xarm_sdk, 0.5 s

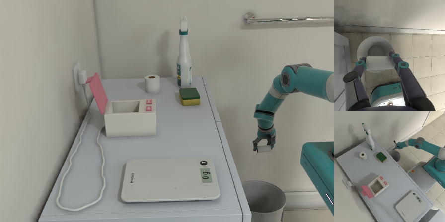R 131 -554 531, -23 -43 -87, -97 0 25, 48, tips 0 -54 123, 10 6 130, -10 10 131. Camera 549 817 1320, 0 -91 -41, -100 1 -3
arm.set_servo_cartesian([130.6, -553.9, 531.2, 163.9, -24.8, -83.2])
arm.set_gripper_position(382)
arm.move_thumb(0.0, -54.3, 122.8)
arm.move_index(9.7, 5.5, 130.1)
arm.move_middle(-9.7, 10.0, 130.6)

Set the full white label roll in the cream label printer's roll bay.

arm.set_servo_cartesian([130.7, -553.9, 531.3, 163.9, -24.9, -83.2])
arm.set_gripper_position(544)
arm.move_thumb(0.0, -76.0, 115.1)
arm.move_index(9.7, 5.9, 130.0)
arm.move_middle(-9.7, 10.5, 130.6)
